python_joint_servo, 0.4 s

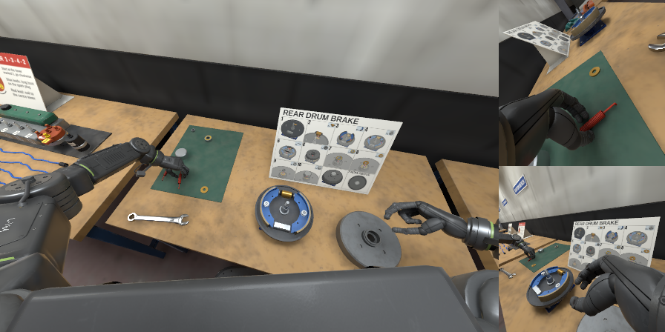R joints 83 131 -112 122 149 -49 -35, 232 -372 221, -5 76 -64, 100 7 0, 19, tips 12 23 104, 20 55 105, 6 55 105, -8 33 56, -18 33 50. L joints 62 45 -90 55 127 -58 -95, 534 283 16, 0 0 -100, -9 100 0, 20, tips 13 -23 104, 20 -55 105, 5 -56 105, -8 -34 56, -18 -32 50. Torso joints 784. Base. Head -3 54. Camera 124 -5 644, 58 -3 -81, -5 -100 0
right.servo_j([1.441, 2.284, -1.949, 2.136, 2.601, -0.861, -0.615])
right.gripper.move(0.019)
right.move_thumb(0.012, 0.023, 0.104)
right.move_index(0.020, 0.055, 0.105)
right.move_middle(0.006, 0.055, 0.105)
right.move_ring(-0.008, 0.033, 0.056)
right.move_little(-0.018, 0.033, 0.050)
left.servo_j([1.081, 0.777, -1.577, 0.956, 2.223, -1.017, -1.664])
left.gripper.move(0.020)
left.move_thumb(0.013, -0.023, 0.104)
left.move_index(0.020, -0.055, 0.105)
left.move_middle(0.005, -0.056, 0.105)
left.move_ring(-0.008, -0.034, 0.056)
left.move_little(-0.018, -0.032, 0.050)
torso.move(0.784)
base.move(0.000, 0.000, 0.000)
head.move(-0.050, 0.950)

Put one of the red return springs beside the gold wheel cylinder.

right.servo_j([1.440, 2.282, -1.948, 2.136, 2.600, -0.859, -0.612])
right.gripper.move(0.020)
right.move_thumb(0.012, 0.022, 0.104)
right.move_index(0.019, 0.054, 0.105)
right.move_ring(-0.009, 0.034, 0.056)
left.servo_j([1.079, 0.773, -1.577, 0.949, 2.222, -1.018, -1.667])
left.gripper.move(0.013)
left.move_thumb(0.013, -0.027, 0.104)
left.move_index(0.020, -0.051, 0.105)
left.move_middle(0.005, -0.052, 0.105)
